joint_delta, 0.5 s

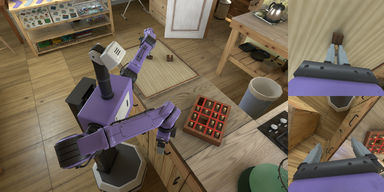R joints 170 31 41 106 4 -107 77, 392 -161 337, 0 0 -100, 0 100 0, 94. L joints 149 61 -94 57 59 -79 -107, 43 822 62, 0 0 -100, 37 93 0, 14. Torso joints 759. Base. Camera 424 -542 1067, -20 63 -75, 96 30 0

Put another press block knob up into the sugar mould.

R499500500499500500499500 L539401458529505412526495 B500500500
